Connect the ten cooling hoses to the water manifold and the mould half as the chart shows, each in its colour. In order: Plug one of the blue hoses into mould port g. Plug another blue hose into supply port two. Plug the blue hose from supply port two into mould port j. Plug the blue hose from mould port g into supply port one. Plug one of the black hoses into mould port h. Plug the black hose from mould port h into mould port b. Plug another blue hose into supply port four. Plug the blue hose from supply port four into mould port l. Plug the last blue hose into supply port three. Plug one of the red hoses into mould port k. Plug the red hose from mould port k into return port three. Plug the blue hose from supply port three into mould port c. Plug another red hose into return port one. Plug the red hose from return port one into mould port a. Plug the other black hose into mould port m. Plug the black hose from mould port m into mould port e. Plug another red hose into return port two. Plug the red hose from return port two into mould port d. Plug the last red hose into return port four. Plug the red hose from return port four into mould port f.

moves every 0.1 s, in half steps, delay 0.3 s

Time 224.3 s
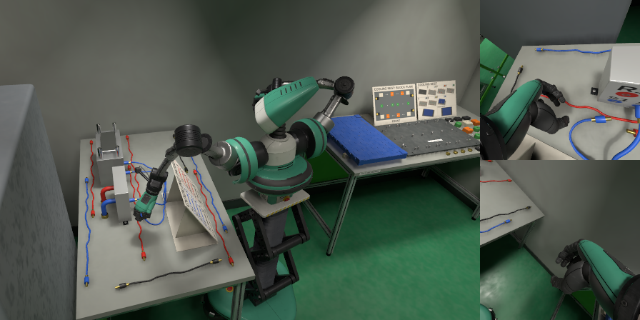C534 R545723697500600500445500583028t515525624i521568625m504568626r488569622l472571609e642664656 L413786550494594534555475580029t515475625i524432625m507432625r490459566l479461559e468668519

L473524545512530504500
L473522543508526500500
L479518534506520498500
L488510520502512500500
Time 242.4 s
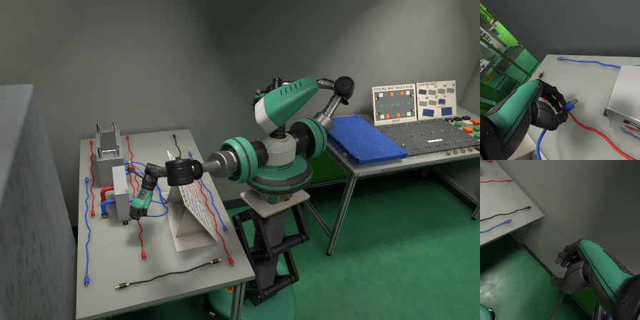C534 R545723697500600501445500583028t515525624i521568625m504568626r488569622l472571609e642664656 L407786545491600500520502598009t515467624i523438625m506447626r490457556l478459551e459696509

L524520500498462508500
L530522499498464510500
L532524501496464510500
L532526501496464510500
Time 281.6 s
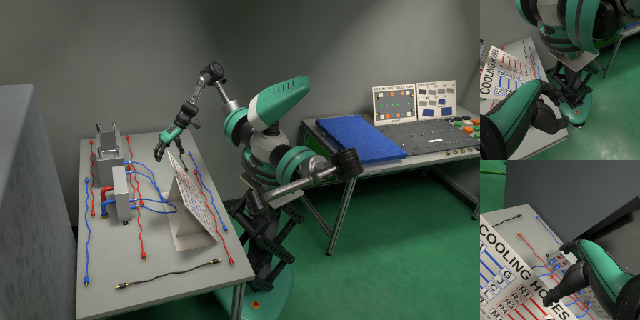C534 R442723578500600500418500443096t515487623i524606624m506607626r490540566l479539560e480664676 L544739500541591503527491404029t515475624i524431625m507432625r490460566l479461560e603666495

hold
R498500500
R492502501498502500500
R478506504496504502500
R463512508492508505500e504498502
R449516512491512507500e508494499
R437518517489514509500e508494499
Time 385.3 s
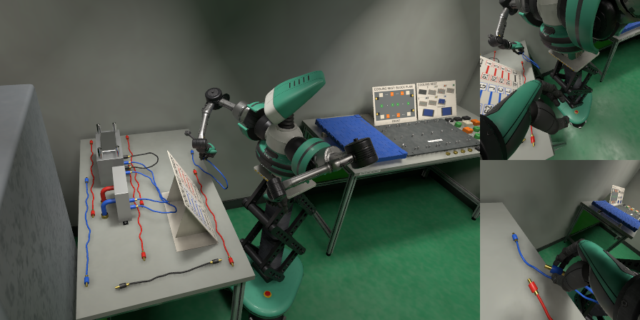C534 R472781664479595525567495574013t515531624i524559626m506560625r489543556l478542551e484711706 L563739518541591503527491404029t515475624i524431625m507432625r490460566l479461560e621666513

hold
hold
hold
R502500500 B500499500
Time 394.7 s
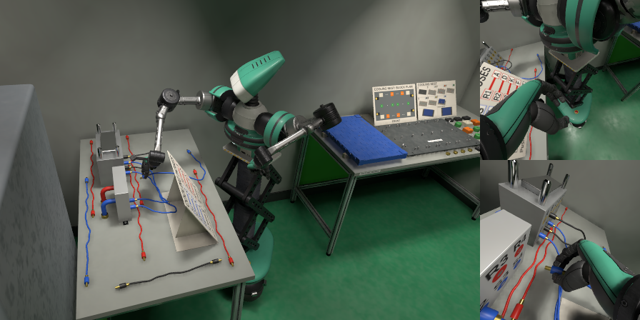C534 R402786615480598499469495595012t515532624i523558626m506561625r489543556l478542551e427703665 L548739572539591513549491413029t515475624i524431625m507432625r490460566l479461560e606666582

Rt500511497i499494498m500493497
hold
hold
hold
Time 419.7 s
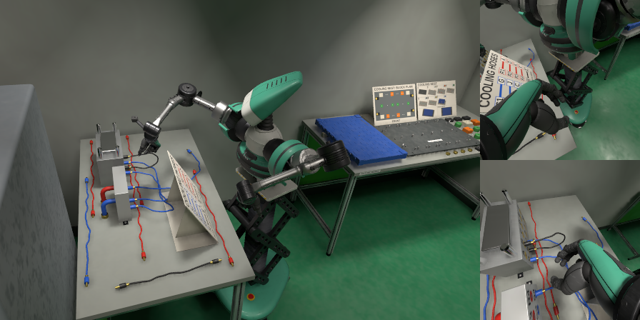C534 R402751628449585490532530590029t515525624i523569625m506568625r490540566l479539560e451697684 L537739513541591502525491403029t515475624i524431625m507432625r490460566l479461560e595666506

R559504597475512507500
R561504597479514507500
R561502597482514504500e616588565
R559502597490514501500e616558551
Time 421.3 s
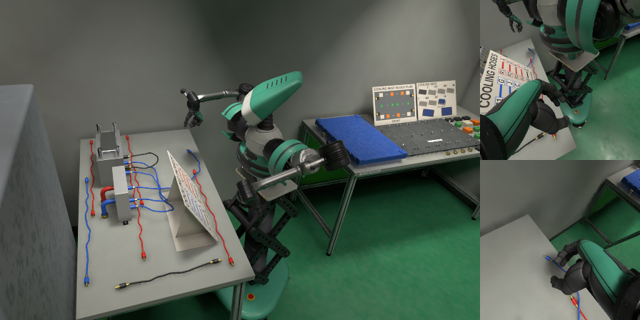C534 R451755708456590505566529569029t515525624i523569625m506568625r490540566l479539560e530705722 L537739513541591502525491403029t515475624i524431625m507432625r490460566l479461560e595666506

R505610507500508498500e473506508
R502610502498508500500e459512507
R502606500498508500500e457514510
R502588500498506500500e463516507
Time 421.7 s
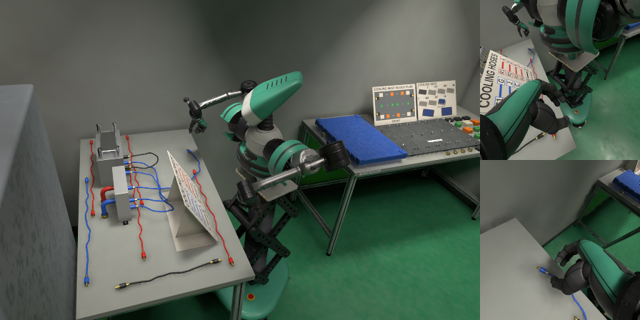C534 R454774713459591508571527565029t515525624i523569625m506568625r490540566l479539560e530703722 L537739513541591502525491404029t515475624i524431625m507432625r490460566l479461560e595666506

R502562498498504500500e470514504
R502532498
R500510500
hold
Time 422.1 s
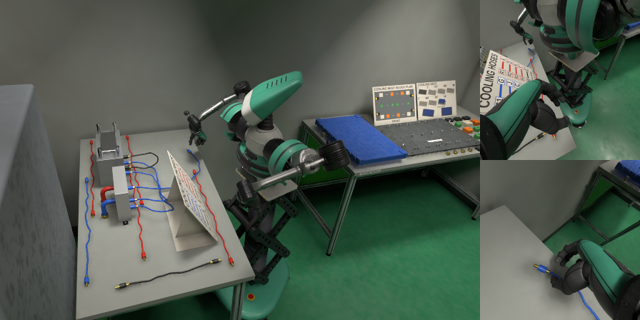C534 R454793713459591509574528561029t515525624i523569625m506568625r490540566l479539560e522706723 L537739513541591502525491403029t515475624i524431625m507432625r490460566l479461560e595666506

hold
R492504503507500491500
R483512508514500484500
R474518514519500477500
R470522518523500473500
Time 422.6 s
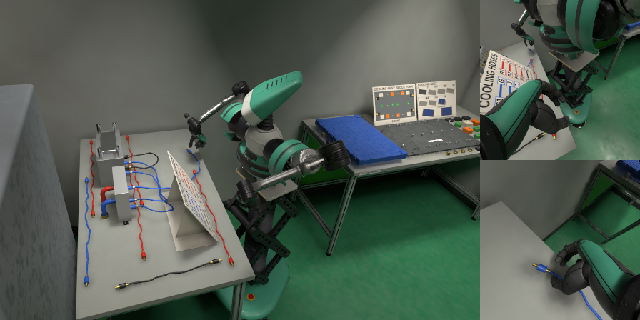C534 R454794713459591509574527561029t515525624i523569625m506568625r490540566l479539560e519707724 L537739513541591502525491403029t515475624i524431625m507432625r490460566l479461560e595666506

R472530518522500471500
R476536515521500475500
R485538508514500484500
R494536503507500493500
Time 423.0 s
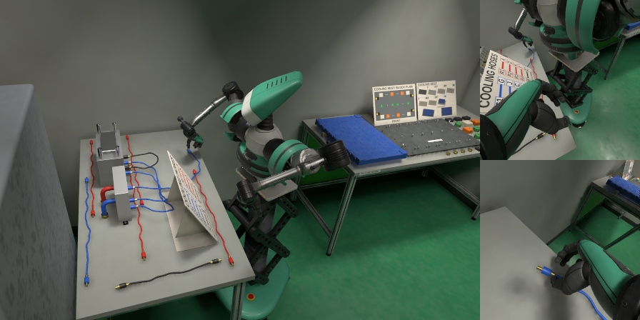C534 R449798716475595521577506563029t515525624i523569625m506568625r490540566l479539560e500709723 L537739513541591502525491403029t515475624i524431625m507432625r490460566l479461560e595666506

R500528502e479512493
R500518500e492510497
R500510500
hold
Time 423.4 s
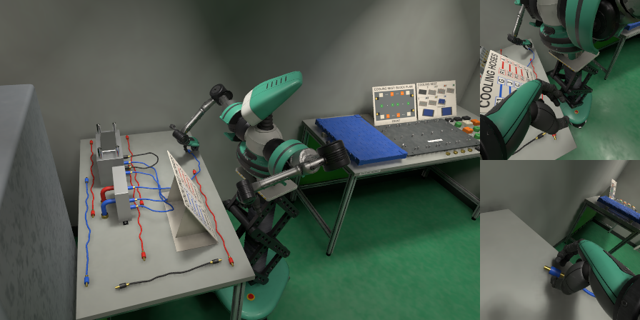C534 R447806718485594529577492563029t515525624i523569625m506568625r490540566l479539560e489712720 L537739513541591502525491403029t515475624i524431625m507432625r490460566l479461560e595666506

hold
R500502502t499500501
Rt499501501i500497500m500497500
Rt499503501i500495500m500495500
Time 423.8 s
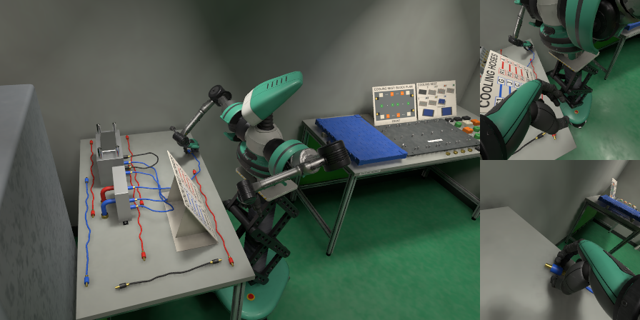C534 R447808718485594529577493563028t516525624i523569625m506568625r490540566l479539560e489713720 L537739513541591502525491403029t515475624i524431625m507432625r490460566l479461560e595666506

Rt499505500i500495500m500495500
Rt499506500i500495500m500495500
Rt499506500i500495500m500495500
Rt499505500i500495500m500495500
Rt499501500i500494500m500495500
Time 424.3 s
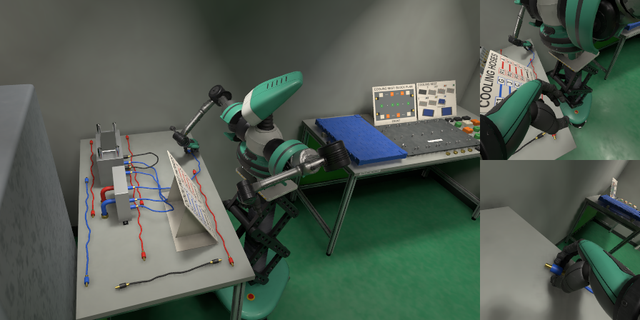C534 R447807718485594529577493563021t516528625i523564625m506563625r490540566l479539560e489713720 L537739513541591502525491403029t515475624i524431625m507432625r490460566l479461560e595666506

Rt500508498i500497499m500497499r500500499l500500499
Rt501516495i499495498m499495497r500500497l500500497
Rt501523492i498493497m499493496l501500497
Rt501521493i498492497r500500497
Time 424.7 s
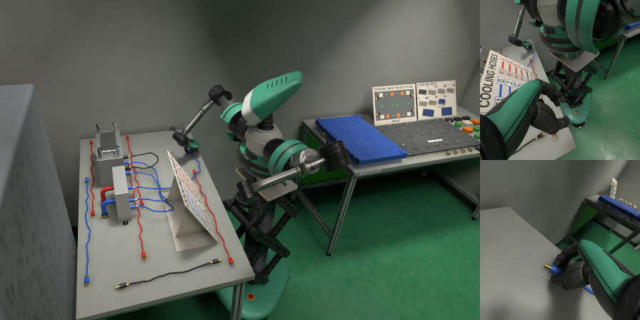C534 R447807718485594529577493563015t516529625i524559626m507559626r490540566l479539560e489713720 L537739513541591502525491403029t515475624i524431625m507432625r490460566l479461560e595666506

Ri498490496m500491496r500500497l501501498
Rl500500498
Rr500500497l500500498
Ri499490497r500500497l500500498
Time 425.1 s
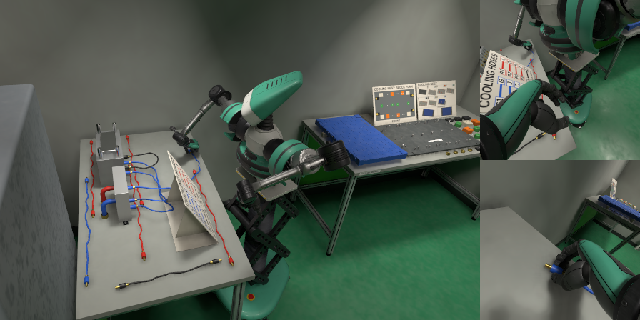C534 R447808718485594530577492563013t516532624i523560626m506560625r490540563l479539557e489713720 L537739513541591502525491403029t515475624i524431625m507432625r490460566l479461560e595666506

R500500500
R500486500r500501497l500501498
R498464500
R494438499500498500500t501514496i499493498m499493498l500501498
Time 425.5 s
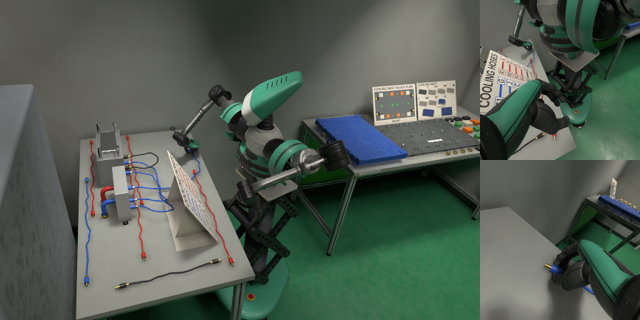C534 R447807718485594529577493563013t516532625i524560626m507560625r490540559l479540553e489713720 L537739513541591502525491403029t515475624i524431625m507432625r490460566l479461560e595666506

R489418493500496500500r499501499
R483402492500492500500t501516495i498492497m499492497l500501499
R475396491500488500500t501518494i498491497m499491496r500501499e523462503
R468394490500486500500t502520493i498490496m499490495r500502499e510448497
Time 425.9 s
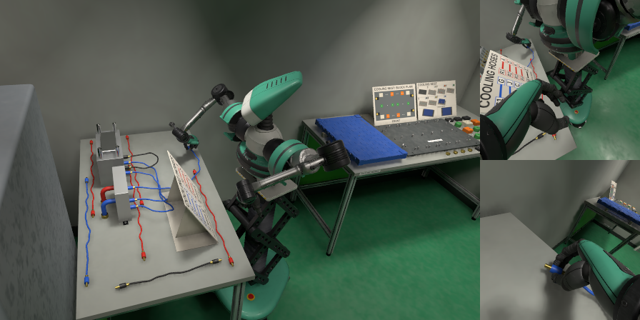C534 R446796718485594529576493564013t516532625i524560626m507560626r490541557l478541551e495710722 L537739513541591502525491403029t515475624i524431625m507432625r490460566l479461560e595666506

R466394488500486500500e501444492
R457398483500482500500e494448489
R447406481500476500500e488450485
R434424476500468500500e477454481
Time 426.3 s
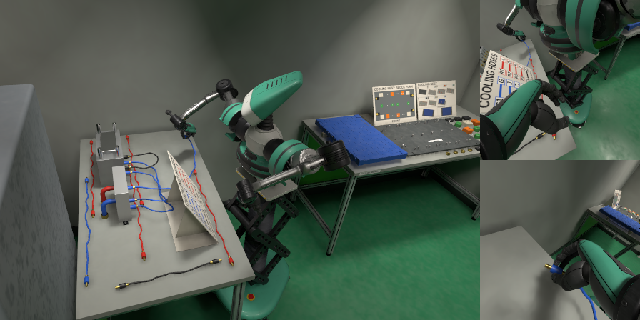C534 R439772715481595527569493572013t516532625i524560625m506560625r490543556l478542551e498701722 L537739513541591502525491403029t515475624i524431625m507432625r490460566l479461560e595666506

R424442474500464500500e471458480
R420464472500462500500e465468478
R419484470498460502500e463490483
R421496470498460502500e466508490
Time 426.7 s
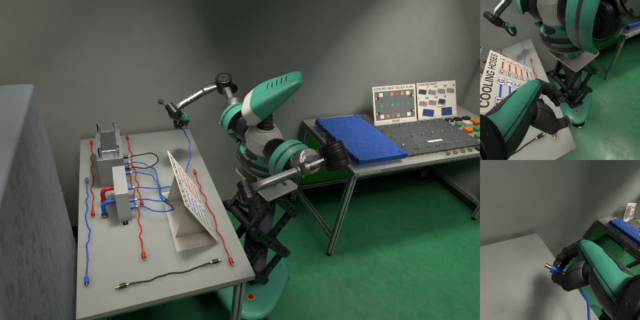C534 R427758711477595523554493584013t516532625i524560625m506560625r490543556l478542551e494692718 L537739513541591502525491403029t515475624i524431625m507432625r490460566l479461560e595666507

R422500472498460502500
R422502474500460500500
R420504472500460500500
R419512470498460502500
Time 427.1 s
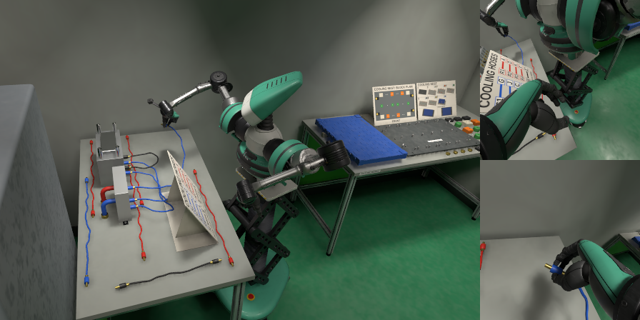C534 R410756705471595515529494596013t516532625i524560625m506560625r490543556l478542551e487692716 L537739513541591502525491403029t515475624i524431625m507432625r490460566l479461560e595666506

R419524470498462502500
R422544472498462502500
R426564473498464502500
R435582478498468502500
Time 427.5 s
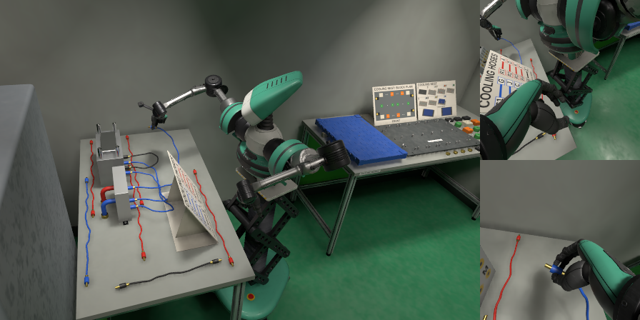C534 R394758699469595506501494600013t516532625i524560625m506560625r490543556l478542551e480698714 L537739513541591502525491403029t515475624i524431625m507432625r490460566l479461560e595666506

R445594481500472502500
R455602484500478502500
R464602487500482502500
R474586489500488502500
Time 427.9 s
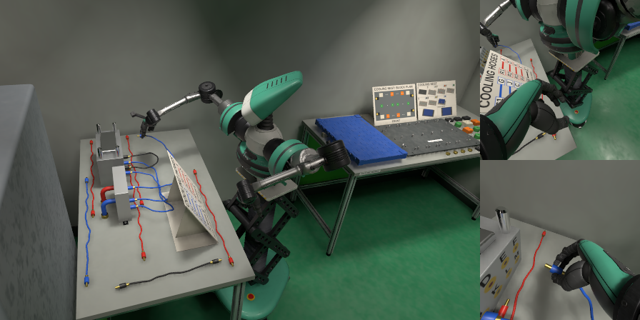C534 R380774694468595498479495598013t516532625i524560625m506560625r490543556l478542551e472708711 L537739513541591502525491403029t515475624i524431625m507432625r490460566l479461560e595666506

R483562492500492502500
R491534495
R498512498500498500500
Rt501517495i499492498m500492497
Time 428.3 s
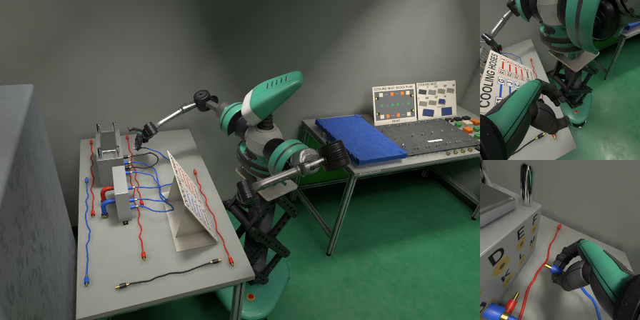C534 R374791692469595495470495595013t516532625i524560625m506560625r490543556l478542551e468718708 L537739513541591502525491403029t515475624i524431625m507432625r490460566l479461560e595666506

Rt501514496i499493498m500493497
R498500500
R483504496498498502500
R468508490498496502500
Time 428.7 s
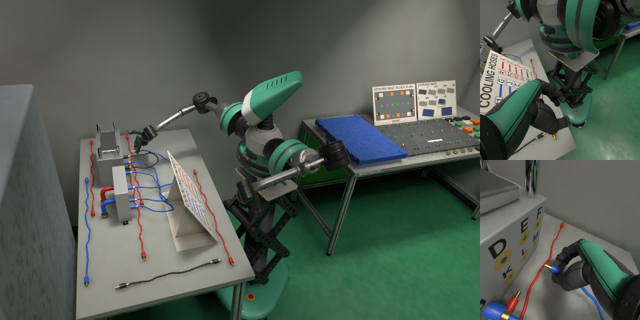C534 R373793692469595495469495595013t516532625i524560626m506560626r490543556l478542551e467719707 L537739513541591502525491403029t515475624i524431625m507432625r490460566l479461560e595666506

R456510486500496502500
R452510484500496502500t501515495
R458506485i498492497
R470502490t502517495i498491497m499492496
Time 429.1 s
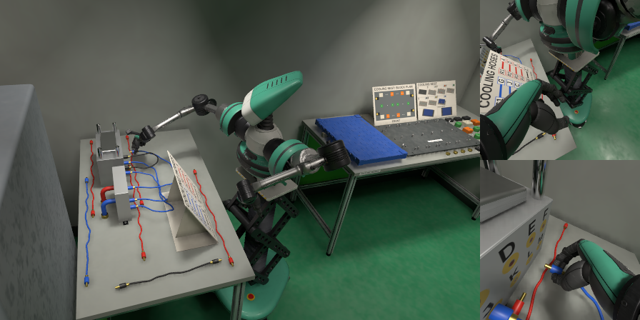C534 R368794690468595494467495594013t516531625i524560626m506560626r490543556l478542551e465724704 L537739513541591502525491403029t515475624i524431625m507432625r490460566l479461560e595666506

R483498494t502519494m499491496
R489498495t501515496i499493498m500493497
R494498499500500502500
hold
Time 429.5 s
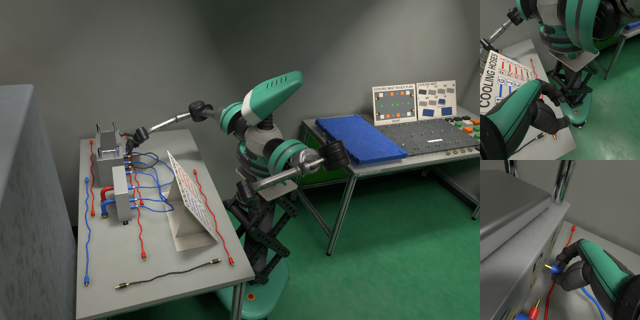C534 R361795688468594493466495594013t516532625i523560625m506559625r490543556l478542551e462730700 L537739513541591502525491403029t515475624i524431625m507432625r490460566l479461560e595666506

R500500500
hold
hold
hold
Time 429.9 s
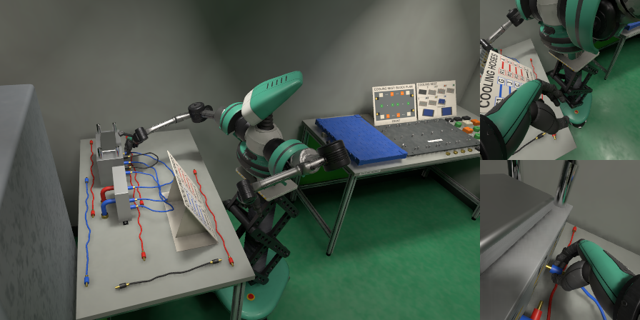C534 R360795688467594493466495594013t515531625i524560626m507560625r490543556l478542551e461731699 L537739513541591502525491403029t515475624i524431625m507432625r490460566l479461560e595666506

R494500497500504500500t502519494i499491497m499492496
R489500493500508500500m499491496
R487498492500510500500t503521493i498490497m499490496
R487498492t504523492i498489496m499489495
R487500494t506526490i498488495m499487494
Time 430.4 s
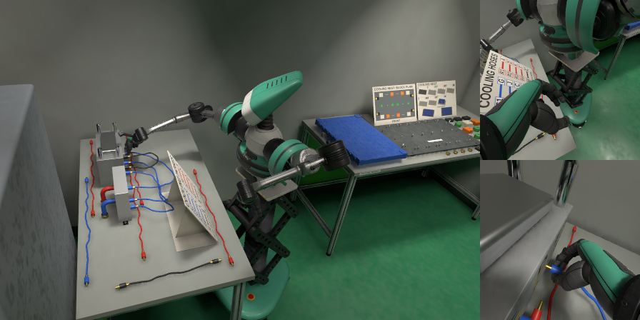C534 R360795688467594494468495595013t515531625i524559626m507560625r490543556l478542551e460732698 L537739513541591502525491403029t515475624i524431625m507432625r490460566l479461560e595666506

R492502497500498500500t506527490
hold
hold
hold
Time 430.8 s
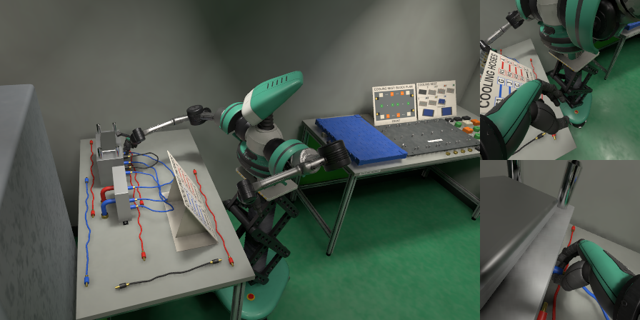C534 R358795687467594495471495596012t514532625i524559625m506560625r490543556l478542551e459733696 L537739513541591502525491403029t515475624i524431625m507432625r490460566l479461560e595666506

hold
R498500498t503514496i499494498m500493497
R502500498t501500500i500499500m500499500
R504500499494506503500t500499500i500501500m500501500
R508500503491516505500t500499500i500501500m500502500
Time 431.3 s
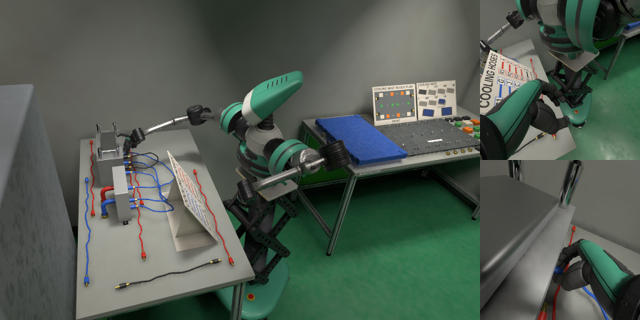C534 R358795687467594495470494595013t514532625i524559625m506560625r490543556l478542551e459733696 L537739513541591502525491403029t515475624i524431625m507432625r490460566l479461560e595666506

R513502504489524506500t500499500i500502500m500502500
R517502508487530506500t500498500i500503500m500502500
R517502508485532508500t500496500i500505500m500504500r500498504l501498502
R517502508485532510500t500498500r500499503l500499503
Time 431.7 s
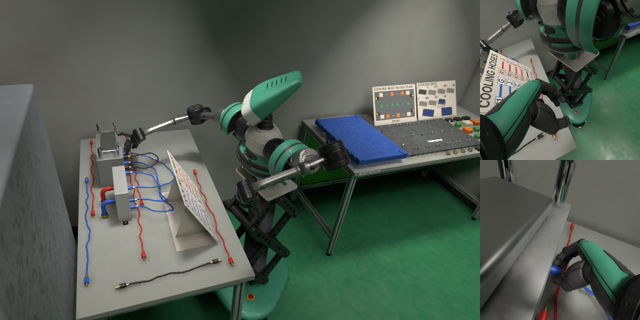C534 R359795688464593494480499598017t515529625i524561625m506562626r490543556l478542551e460733697 L537739513541591502525491404029t515475624i524431625m507432625r490460566l479461560e595666506

R517504508487532512500r500498507l501498506
R517504508487532512500r500500504l500499504
R513502504489526510500r500500504
R510500503493520505500r500500502l500500502
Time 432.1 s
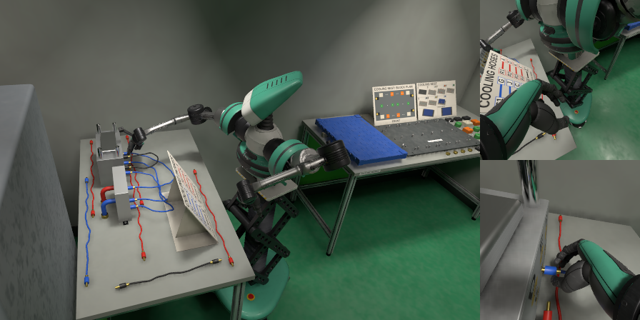C534 R363796689456589493502509600024t514526625i524565625m506566626r490542560l478540554e461733698 L537739513541591502525491403029t515475624i524431625m507432625r490460566l479461560e595666506

R506500501496510503500r500500502l501499502
Rl501500502
Rr500499501
Rr500499501l500500501
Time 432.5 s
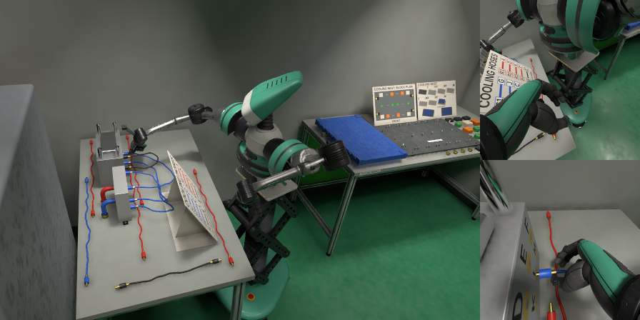C534 R365796690450587495516515598024t514527625i524566625m506566626r490541564l478539558e461733698 L537739513541591502525491403029t515475624i524431625m507432625r490460566l479461560e595666506

Rt501505500i500497500m500496500r500499501
Rt501507500i500495500m500494500
Rt500507500i500494500m500494500
Rt500502499i500494500m500494499
Ri500494500m500494499
